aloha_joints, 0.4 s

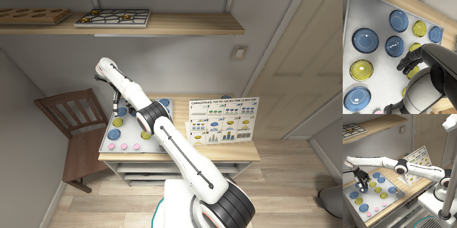R joints -40 71 23 -49 121 26, 591 459 150, -60 8 -80, 66 -51 -55, 97, tips 21 7 177, 33 125 178, 9 125 178, -14 57 93, -30 56 85. Torso joints 586. Base. Head 0 50. Camera 19 159 828, 64 0 -77, 0 -100 0
[-0.693, 1.245, 0.405, -0.857, 2.108, 0.448, 0.71, 0.021, 0.007, 0.177, 0.033, 0.125, 0.178, 0.009, 0.125, 0.178, -0.014, 0.057, 0.093, -0.030, 0.056, 0.085, 0.586, 0.000, 0.000, 0.000, -0.001, 0.881]

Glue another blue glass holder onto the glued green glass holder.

[-0.708, 1.237, 0.458, -0.953, 1.986, 0.753, 0.71, 0.021, 0.007, 0.177, 0.033, 0.125, 0.178, 0.009, 0.125, 0.178, -0.014, 0.057, 0.093, -0.030, 0.056, 0.085, 0.586, 0.000, 0.000, 0.000, -0.002, 0.881]
